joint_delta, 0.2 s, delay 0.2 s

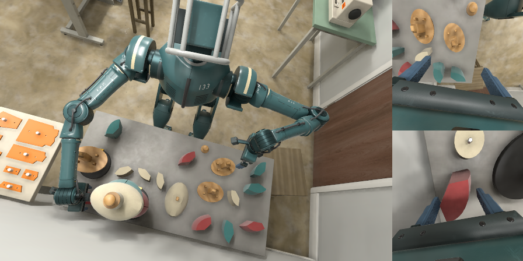R joints 80 29 -95 44 -89 77 -87, 613 -307 796, 0 0 -100, -98 -21 0, 79. L joints 100 85 -80 138 105 -102 -46, 281 309 993, 0 0 -100, -98 19 0, 110. Torso joints 345. Base. Camera 567 34 1835, -37 5 -93, -23 96 15

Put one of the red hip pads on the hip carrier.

R500502500502500500500462 B500500500
